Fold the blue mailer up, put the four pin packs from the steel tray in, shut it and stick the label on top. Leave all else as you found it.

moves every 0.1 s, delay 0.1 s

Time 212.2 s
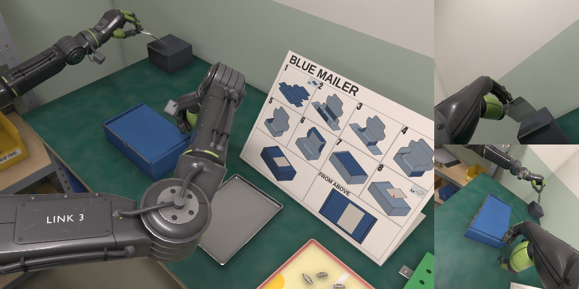C544 R486643410499600501444499583033t514523624i524571625m506571625r490540566l478539560e486601318 L439632522561550561465587465000t515458624i524448625m506447624r490458556l478459551e346639433

hold
hold
hold
hold
hold
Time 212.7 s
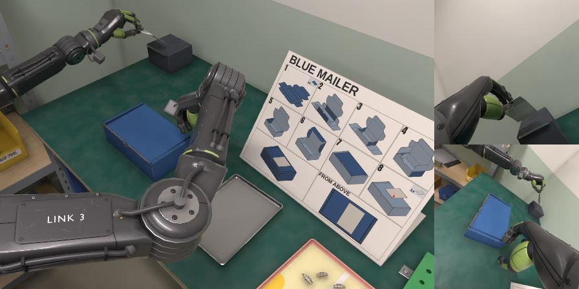C544 R486643410499600501444499583033t514523624i524571625m506571625r490540566l478539560e486601318 L439632522561550561465587465000t515458624i524448625m506447624r490458556l478459551e346639433

Le499497504
hold
hold
L502498487e496503497
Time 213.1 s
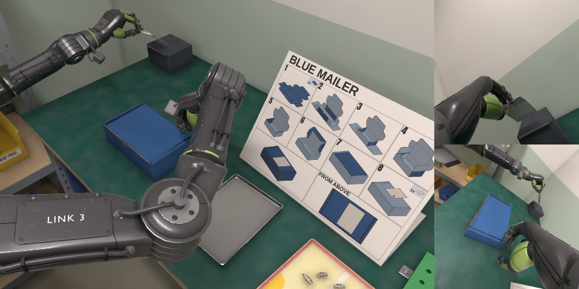C544 R486643410499600501444499583033t514523624i524571625m506571625r490540566l478539560e486601318 L439632522561550562465587465000t515458624i524448625m506447624r490458556l478459551e345638434

L504498473e493509491
L505498460t501489495m500505497r500499499l500499500e494517482
L507499452
L508499449
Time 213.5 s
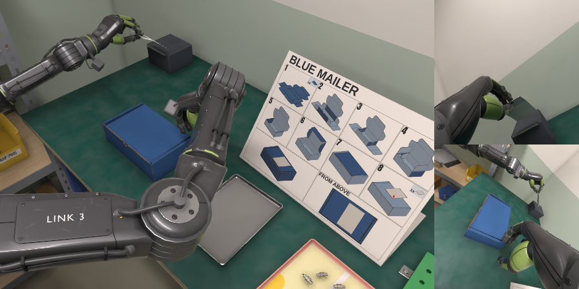C544 R486643410499600501444499583033t514523624i524571625m506571625r490540566l478539560e486601318 L441632510561550561465587465000t515458624i524448625m506447624r490457556l478458551e342642430

L508499449
L508500449
L508500450
L508500450e503514472
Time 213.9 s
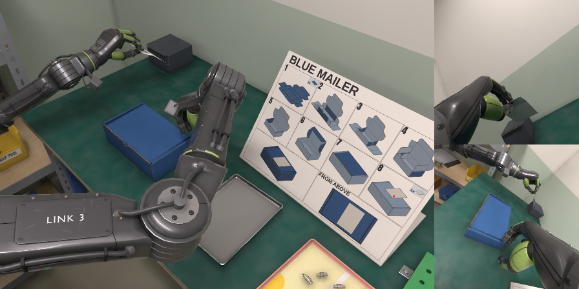C544 R486643410499600501444498583033t514523624i524571625m506571625r490540566l478539560e486601318 L444632488561550562465587465000t515459623i524448625m506447624r490457556l478458551e342651417

L507500449e500511475
L507501448500501500500e498508480
L508500448e496505488
L508500449e496503495
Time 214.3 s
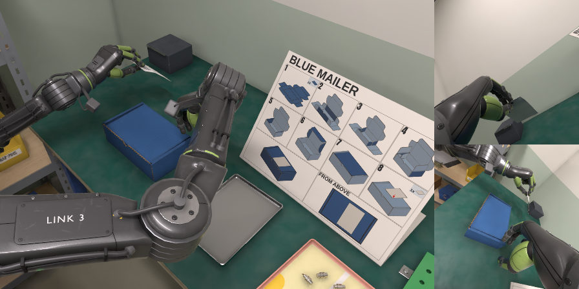C544 R486643410499600501444498583033t514523624i524571625m506571625r490540566l478539560e486601318 L448633466561550561465587465000t515459623i524448625m506447624r490457556l478458551e342657406

L507501449e498502497
L507501449e501501495
L507501449e504500498
L508501449e508498504
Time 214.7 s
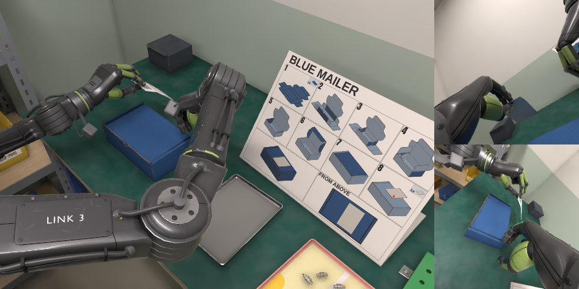C544 R486643410499600501444498583033t514523624i524571625m506571625r490540566l478539560e486601319 L451633444562549561465587465000t515458623i524448625m506447624r490457556l478458551e341658403

L508501451m500504498e511499500
L506500461e511501491
L504500473
L501500486
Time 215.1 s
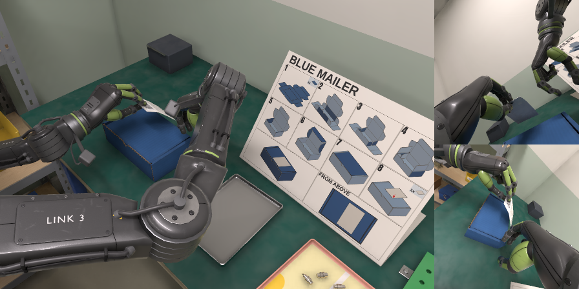C544 R487643410498600501444498583033t514523624i524571625m506571625r490540566l478539560e486601319 L455634425562549561465587465000t515458623i524448625m507447624r490457556l478458551e344658402

hold
hold
hold
L499499500
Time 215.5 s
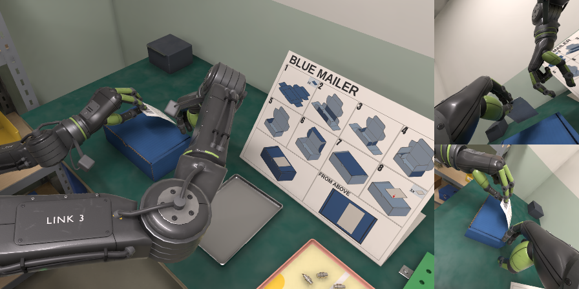C544 R486643410498600501444498583033t514523624i524571625m506571625r490540566l478539560e486601319 L455634423562550561464587465000t515458623i524448625m507447624r490457556l478458551e345658399

L499500500
L500508500
L500516501
L499515501
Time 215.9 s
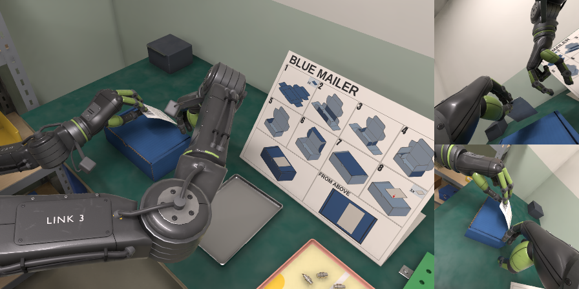C544 R486643410498600501444498583033t514523624i524571625m506571625r490540566l478539560e486601319 L455637423562550561464587465000t515458623i524448625m507447624r490457556l478458551e345658399

L498511500
L495510497
R497499502 L493511494
R487499511 L492512493
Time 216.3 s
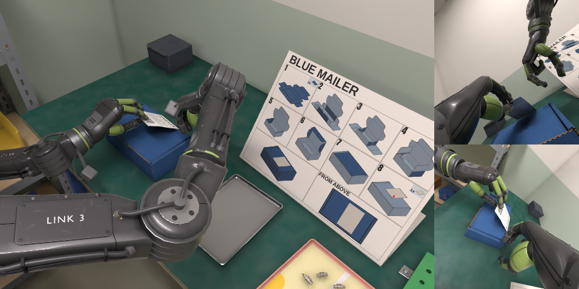C544 R486643410498600501444498583033t514523624i524571625m506571625r490540566l478539560e486601319 L454643423562550561464587465000t515458623i524448625m507447624r490457556l478458551e343659398

R477499522e495498518 L492513494
R472500528e493498525 L492514495
R471502529e491499526 L493513496
R471505527 L496508497
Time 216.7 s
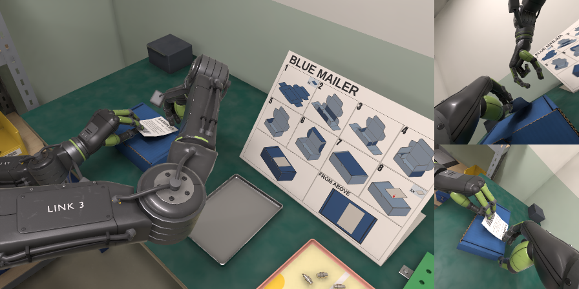C544 R477643419498600501444499583033t514523624i524571625m506571625r490540566l478539560e484600325 L451649420562550561464587465000t515458623i524448625m507447624r490457556l478458551e339660396

R473507525
R475514523
R478519520
R487521511
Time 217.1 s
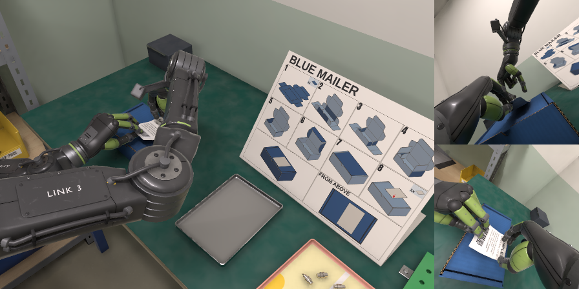C544 R466648430498600501444499583033t514523624i524571625m506571625r490540566l478539560e479602336 L451650420562550561464587465000t515458623i524448625m507447624r490457556l478458551e338660396

R495519503
R499517499
R499516498
R500515498
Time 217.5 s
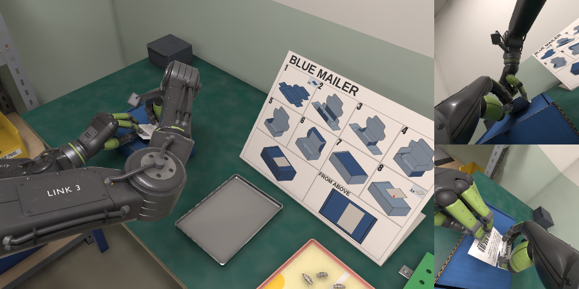C544 R464655433499600501444498583034t515522624i524571625m506571625r490540566l478539560e476606339 L451650420562550561464587465000t515458623i524448625m507447624r490457556l478458551e338660396

Rt501501500 Lt501491497i498506498m499503499
Rm500501501 Lt500497499i499502499m500501499
Lt500501500i500499500m500499500
R500514497m500502501 Lt500503500i500497500m501497500
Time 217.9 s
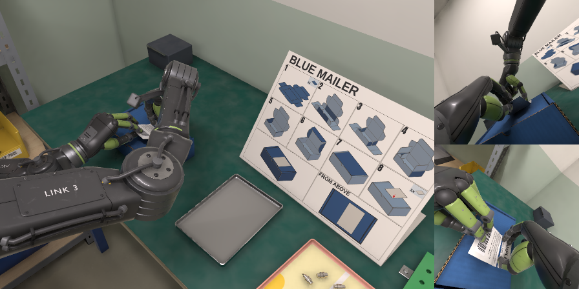C544 R464655433499600501444499583034t515521624i524571625m506570625r490540566l478539560e476606339 L451650420562549561465587465000t515459624i524447625m506447624r490457556l478458551e338660396

Lt500505500i500495500m500495500
Rt501502501i499501500 Lt501514500i500487500m500488501r500502504l500502504
Rt500500501i499500500m500501501 Lt501515500i500488500r500501504l500501503
Rt501504500i500497500m500498500r500500499l501501499 Lt501513500m500493501r500502507l501502505
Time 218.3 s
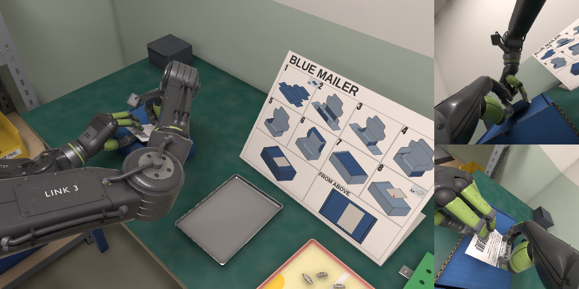C544 R464655433499600501444499583034t515522624i524571625m506571625r490540566l478539560e476606339 L451650420562549561465587465017t514470624i524438625m507438625r490458558l478459553e338660396

Rt501508499i500495499m500496499r500500497l501501497 Lt501508499m500497500l500500503
Ri500497499 Lr500500503l500500503
Rt500506500m500499500r500500497l501500497 Lt501508499i500493500m500493500r500500502l500500502
Rt500503500i500502501r500500497l500500498 L499497499t501511499i500490500m500490500r500500502
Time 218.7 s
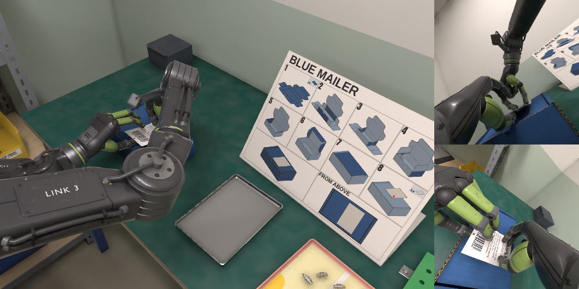C544 R465655432500600501444499583029t516524624i523567624m506567624r490540563l479540557e476606339 L451650420562549561465587466033t515480623i524433625m507433625r490459563l478460557e338660396

Rt500502500m500502501l500500498 L498495499t502510500
Rt500501501r500501499 L495494495t501507500r500500502l501500501
Rt500501501i500503501r500501500l500500501 L491494491r500500501
Rt499500501m500503501r500501501 L489496491t499496501e492501499
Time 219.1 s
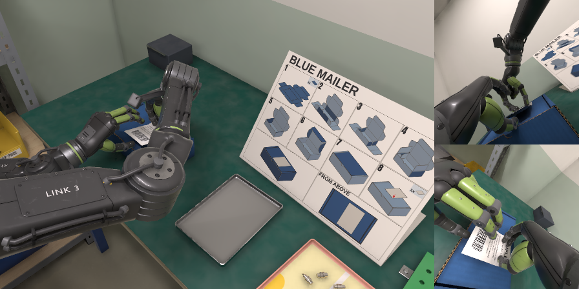C544 R464655432499600501444499583029t516524624i523568625m506568624r490540561l479540555e476606339 L449648417562549561465587466053t516491623i524423625m507423625r490460566l479460559e337660395

Rr500500502l500500502 L490498492t499493501l500501501
Rr500500502 L490498491
Rr500500502 L490498491
Rl501500501 L494498495
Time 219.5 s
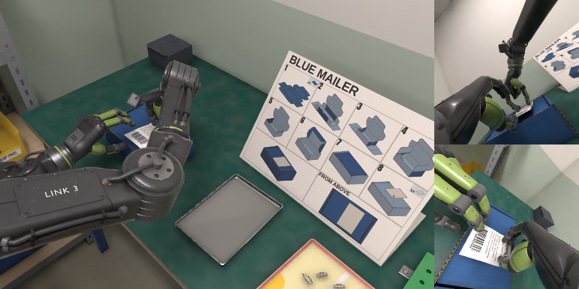C544 R464655432499600501444499583030t515523624i523568625m506569625r490541563l478540557e476606339 L445647414562549561465587465047t516485624i524423625m507423625r490460566l479461560e334660394

hold
Rr500500501 L500500501
Rl500500501
hold
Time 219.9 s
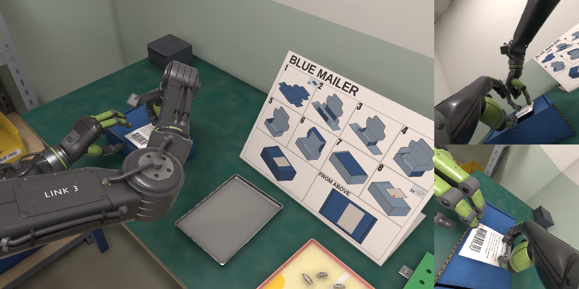C544 R464655432499600501444499583030t515523624i523568625m506569625r490541564l479540558e476606339 L444646413562549561465587466046t516484624i524423625m507423625r490460566l479461560e333660393

hold
hold
hold
L502501503
hold
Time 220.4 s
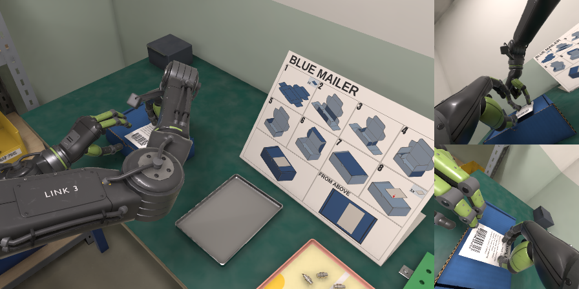C544 R464655432499600501444499583030t515523624i523568625m506569625r490541564l479540558e476606339 L444646413562549561465587466046t516484624i524423625m507423625r490460566l479461560e333660393

L501501502
hold
hold
R499512498 L498499502t499501500i500498500m500498500
R500502499 L489491506497496503500
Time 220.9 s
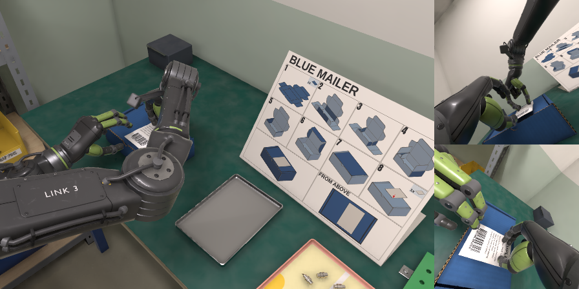C544 R464655432499600501444499583030t515523624i523568625m506569625r490541564l479540558e476606339 L444647413562549561465587466046t516484624i524423625m507423625r490460566l479461560e333660394

R498491497e505494496 L478482512493492505500t500503500i500496500m500496500
R487489487e511493485 L474476515492490506500
R476493477t500499500i500501500m500501500r500500502l500499501e512499477 L474475516492490506500t500504500i500496500m499496500e507499502
R481502481 L476475516492490506500e514497516
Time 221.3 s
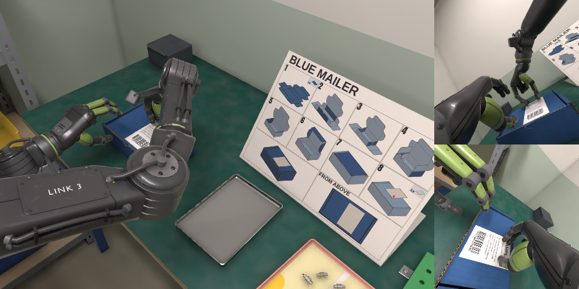C544 R462653431499600500444499583032t515523625i523570626m506571625r490541564l479540558e478604337 L437641418553558562463581455052t515487624i524419625m507419625r490460566l479461560e332661391

R493509493l500500501 L478476518493490506500t500503500i500497500m500497500e519495523
R499513500 L484482516494492506500e518495516
R500513501 L489487511496494504500e514496512
R499511499 L494493505498497502500e508497508
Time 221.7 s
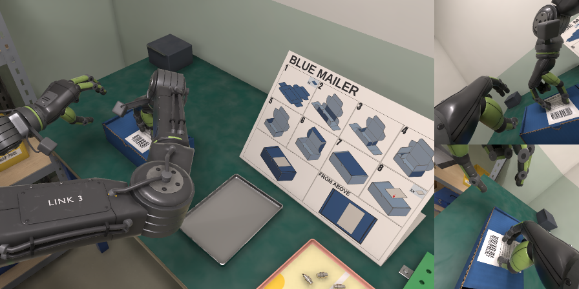C544 R458655426499600501444498583035t516521624i523571626m506571625r490541566l479539560e480606332 L427632426538570561463572441059t515490624i524416625m506416625r490460566l479461560e339659399

R499509498 Le503499504
R499500498
R497490497
R487488488t500501500 L499499500
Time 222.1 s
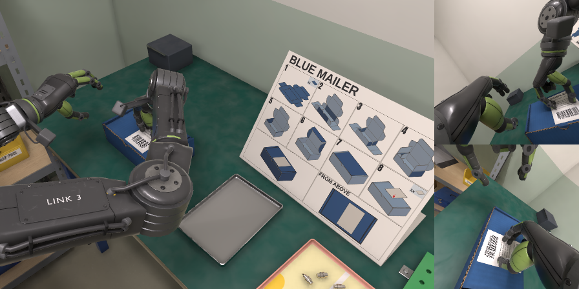C544 R458655426499600500444499583034t515522624i523571626m506571625r490541566l479539560e480606332 L426631426536571561463571440060t515490624i524416625m507416625r490460566l479461560e340659400

R478492478
R482503481t500499500
R493509493
R499513500
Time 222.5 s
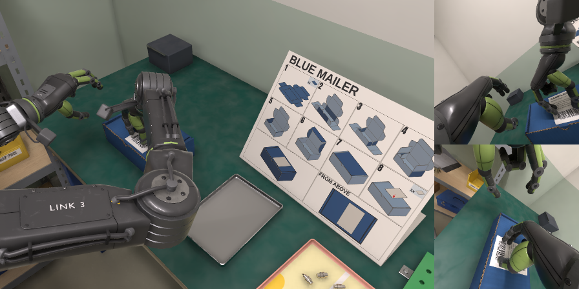C544 R451653420499600501444498583033t515523624i523571626m506571625r490541566l479539560e482606327 L425631426536570561463571440060t515490624i524416625m507416625r490460566l479461560e339659400

R500513501
R500510499t500501500
R500508498
R500496499t499502500
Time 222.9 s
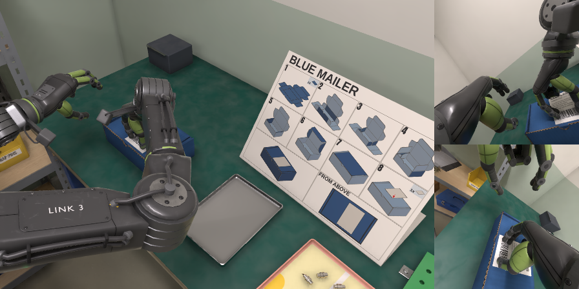C544 R451655420499600501444498583035t516521624i523571626m506571625r490541566l479539560e482607327 L425631426536570561463571440060t515490624i524416625m507416625r490460566l479461560e339659400

R501481497500501500500t499498500i501505499m500504500
R508467488503507501500t500496500e512483481
R516463475504514501500t500494500i500506500m500505500
R522467467505518501500t500494500i500505500m500505500
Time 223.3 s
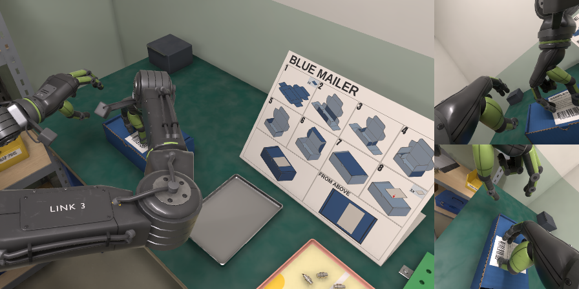C544 R453649418499600502447498585040t515520624i524575625m506575625r490541566l479539560e484604324 L426631427536571561463571440060t515490624i524416625m507416625r490460566l479461560e340659400

R525474464505518502500t500494500i500505500m500505500
R528482463504518502500t500494500i500506500m500506500
R529487463504518501500t500495500m500505500
R529490462504518501500t500493500i500506500m500507500
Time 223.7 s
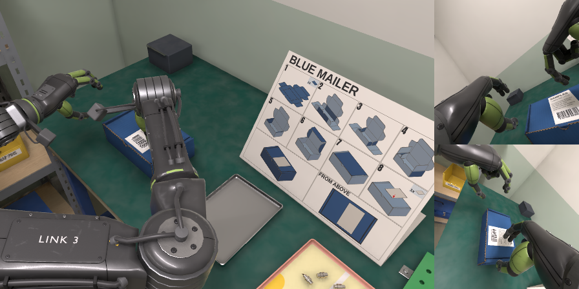C544 R464637403498600510472490596053t515513624i524581625m506581625r490541566l479539560e489599303 L426631426536570561463571440060t515490624i524416625m507416625r490460566l479461560e340659400

R527492462504517501500t500495500 L499499500
R521495469503514501500t500495500i500505500m500505500
R514497479502510501500
R506498490
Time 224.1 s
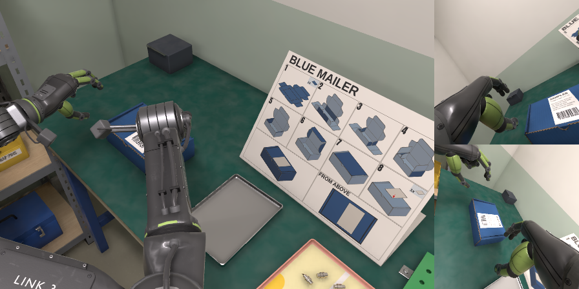C544 R476634388500599516497484599067t514506624i524587625m506588625r490541566l479539560e487596282 L426631426536570561463571440060t515490624i524416625m507416625r490460566l479461560e340659400

R501498498500501500500
hold
hold
hold
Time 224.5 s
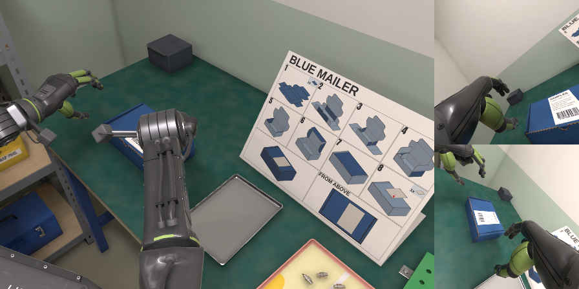C544 R478634386500599517501483599070t514505624i524589625m506589625r490541566l479539560e487596278 L426631426536571561463571440060t515490624i524416625m507416625r490460566l479461560e340659400

hold
L498498499
R499499501 L497498499
L497498499
R498499500
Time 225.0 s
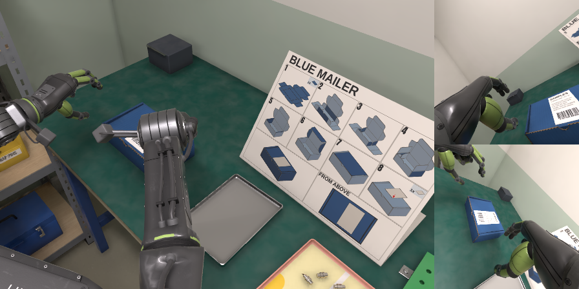C544 R478634386500599517501483599070t514505624i524589625m506589625r490541566l479539560e487596279 L426630426536570561463571440060t515490624i524416625m507416625r490460566l479461560e340659400

R498499500
hold
hold
hold
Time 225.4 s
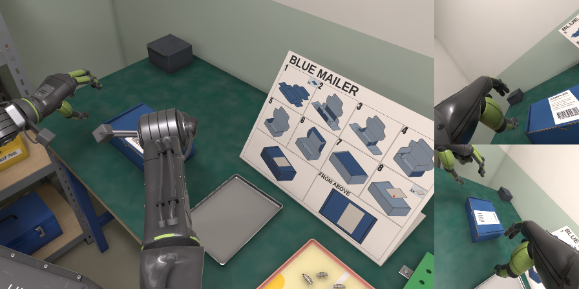C544 R478634386500599517501483599070t514505624i524589625m506589625r490541566l479539560e487596279 L425630426536570561463571440060t515490624i524416625m507416625r490460566l479461560e340659400

hold
hold
hold
hold
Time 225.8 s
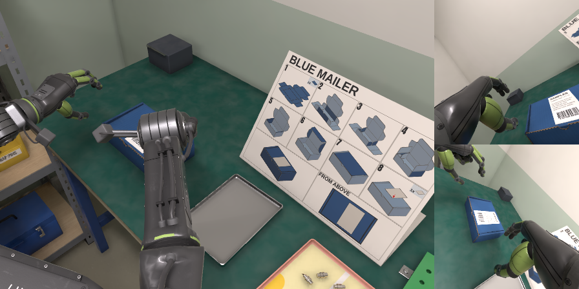C544 R478634386500599517501483599070t514505624i524589625m506589625r490541566l479539560e487596279 L425630426536570561463571440060t515490624i524416625m507416625r490460566l479461560e340659400

done
